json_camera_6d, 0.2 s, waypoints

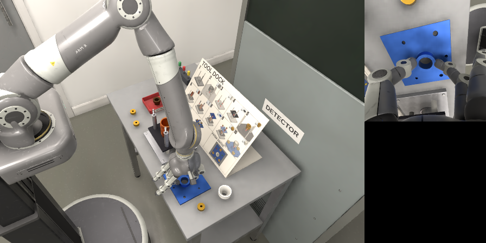R 10 224 1056, 1 66 75, -97 19 -16, 35, tips 0 -30 175, 30 110 169, 0 29 178, -30 112 168. Base. Camera 1792, -1 -66 -75
{"arm": {"position": [0.010, 0.224, 1.056], "rotation": [0.247, 0.728, -0.640, -0.969, 0.190, -0.159], "gripper": 0.035, "thumb": [0.000, -0.030, 0.175], "index": [0.030, 0.110, 0.169], "middle": [0.000, 0.029, 0.178], "ring": [-0.030, 0.112, 0.168]}, "base": [0.000, 0.000, 0.000]}

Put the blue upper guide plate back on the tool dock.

{"arm": {"position": [0.010, 0.219, 1.051], "rotation": [0.247, 0.728, -0.640, -0.969, 0.189, -0.159], "gripper": 0.020, "thumb": [0.000, 0.005, 0.159], "index": [0.030, 0.109, 0.170], "middle": [0.000, -0.024, 0.149], "ring": [-0.030, 0.110, 0.169]}, "base": [0.000, 0.000, 0.000]}
